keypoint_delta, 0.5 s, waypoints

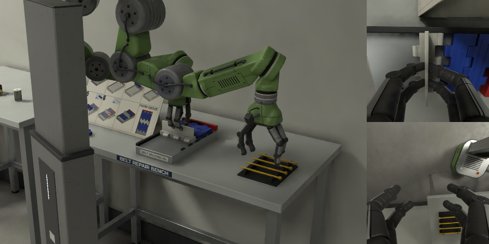R 223 566 1271, 0 100 0, -79 0 61, 87, tips 18 -59 147, 18 44 146, -18 38 146, -18 -37 147. L -9 707 1839, -1 100 -1, 57 2 82, 0, tips 18 5 145, 18 -10 146, -18 -9 146, -18 6 146. Base. Camera 795, 0 35 94, 100 -1 0

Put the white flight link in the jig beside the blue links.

R500500500497500503504500497t500500500i500500499m500500500r500500500 L509502512t500472481i500541469m500542468r500460470 B500500500
